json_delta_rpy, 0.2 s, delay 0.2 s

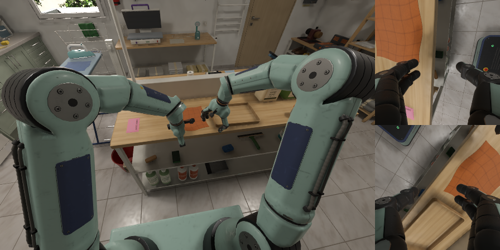R 599 -255 989, 18 8 -98, 79 58 19, 88, tips 0 -56 177, 15 54 178, -15 54 178. L 563 -54 963, 30 -9 -95, -95 -12 -29, 88, tips 0 56 177, 15 -55 178, -15 -55 178. Camera 49 -14 1585, 68 -11 -72, -16 -99 0

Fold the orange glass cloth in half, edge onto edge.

{"right": {"position": {"x": 11.9, "y": 6.3, "z": -16.5}, "rotation": {"roll": 0.9, "pitch": -0.7, "yaw": -5.7}}, "left": {"position": {"x": 22.4, "y": -2.9, "z": -8.2}, "rotation": {"roll": 2.2, "pitch": 0.3, "yaw": -6.1}}}
